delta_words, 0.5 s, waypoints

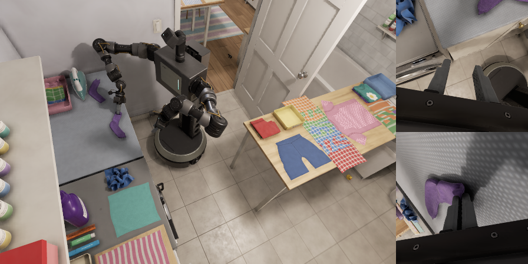R -476 1374 1073, -10 74 -66, 12 67 73, 3. L -163 1167 802, -50 87 -1, 14 9 99, 38. Base. Camera 2238, 8 83 56, 100 -9 0

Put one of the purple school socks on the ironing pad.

R left 1 up 5 near 2 tipaway 0 open 13 L right 0 B500500500
